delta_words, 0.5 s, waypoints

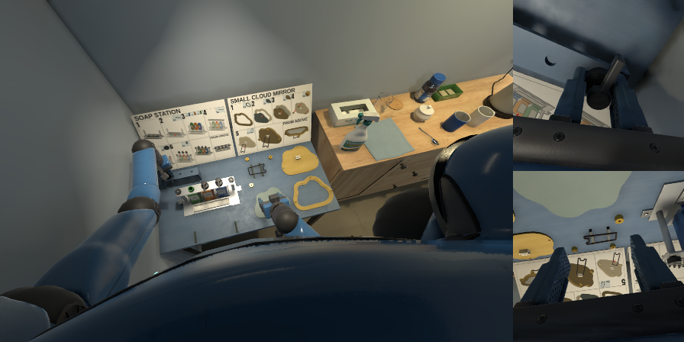R 54 815 282, -18 78 60, -96 0 -29, 70. L -416 868 415, 0 100 -1, -88 0 -47, 31. Base. Camera 951, 0 89 45, 100 0 0

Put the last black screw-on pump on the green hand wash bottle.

L right 4 up 68 near 2 close 11 B500500500
